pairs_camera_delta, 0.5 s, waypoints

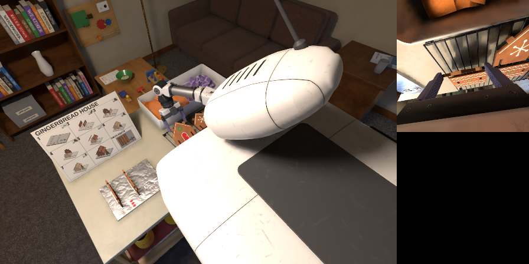R -117 -40 1238, 32 81 48, 75 -53 39, 97. Base. Camera 1816, -4 -63 -77

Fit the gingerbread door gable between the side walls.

position x=-12 y=-12 z=-55 rotation rx=+2.9 ry=-2.1 rz=+1.6 grip=-3 | base forward=+0 left=+0 turn_left=+0.0
